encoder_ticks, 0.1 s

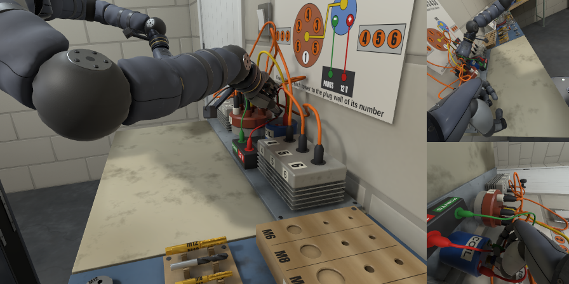R joints 53 35 -66 89 50 -32 -52, 665 -83 117, 77 -4 -64, 5 100 0, 0, tips 19 36 108, 18 57 109, 6 45 62, -10 43 56, -22 41 51. L joints 89 76 -108 116 115 -48 -42, 393 242 142, -16 -6 -98, -34 94 0, 11, tips 17 -29 106, 18 -65 107, 7 -44 74, -10 -40 66, -22 -39 59. Torso joints 786. Base. Camera 372 -721 321, 18 91 -37, 98 -21 -6
2647,2443,1300,3060,2621,1689,1459,0,19,36,108,18,57,109,6,45,62,-10,43,56,-22,41,51,3066,2911,824,3372,3356,1497,1572,11,17,-29,106,18,-65,107,7,-44,74,-10,-40,66,-22,-39,59,786,0,0,2048

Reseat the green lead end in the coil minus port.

2646,2440,1299,3058,2620,1686,1461,1,22,61,89,23,35,92,6,45,62,-10,44,55,-21,41,52,3066,2911,824,3371,3357,1496,1571,11,17,-29,106,17,-65,107,7,-44,73,-10,-40,66,-21,-39,59,786,0,0,2048
